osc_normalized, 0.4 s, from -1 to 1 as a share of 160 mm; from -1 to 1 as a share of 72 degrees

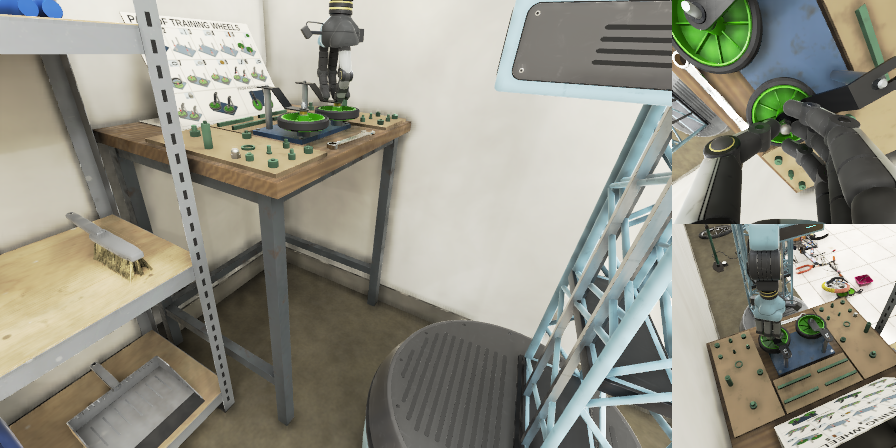R 596 -252 901, 0 0 -100, 76 -65 0, 13, tips 0 -17 176, 30 8 177, 0 19 178, -30 8 177. Base. Camera 149 585 1012, 40 -78 -49, -88 -48 3

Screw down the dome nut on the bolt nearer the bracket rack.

[-0.001, -0.003, 0.002, 0.001, 0.003, -0.588, 1.00, 0.000, 0.000, 0.000, 0.000, 0.000, 0.000, 0.000, 0.000, 0.000, 0.000, 0.000, 0.000, 0.000, 0.000, 0.000]
